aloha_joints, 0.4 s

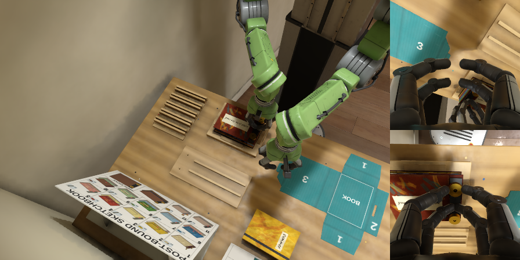R joints -44 -18 29 92 133 130 72, 314 28 73, 0 0 -100, -25 97 0, 19, tips 18 -16 146, 18 18 146, -18 4 146, -18 -7 146. L joints -6 -21 43 86 126 139 -100, 416 166 118, 0 0 -100, 61 -79 0, 12, tips 18 14 131, 18 -14 131, -18 -14 131, -18 14 131. Torso joints 847. Base. Camera 780 252 1014, -28 -36 -89, -66 75 -9
[-0.099, -0.372, 0.759, 1.507, 2.207, 2.428, -1.746, 0.10, 0.018, 0.014, 0.131, 0.018, -0.014, 0.131, -0.018, -0.014, 0.131, -0.018, 0.014, 0.131, -0.770, -0.310, 0.509, 1.608, 2.321, 2.266, 1.264, 0.15, 0.018, -0.016, 0.146, 0.018, 0.018, 0.146, -0.018, 0.004, 0.146, -0.018, -0.007, 0.146, 0.847, 0.000, 0.000, 0.000]

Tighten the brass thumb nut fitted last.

[-0.099, -0.373, 0.759, 1.508, 2.207, 2.428, -1.746, 0.09, 0.018, 0.014, 0.131, 0.018, -0.015, 0.131, -0.018, -0.014, 0.131, -0.018, 0.014, 0.131, -0.754, -0.300, 0.466, 1.651, 2.304, 2.292, 1.658, 0.03, 0.018, -0.008, 0.143, 0.017, 0.008, 0.143, -0.018, -0.006, 0.141, -0.018, 0.003, 0.141, 0.848, 0.000, 0.000, 0.000]
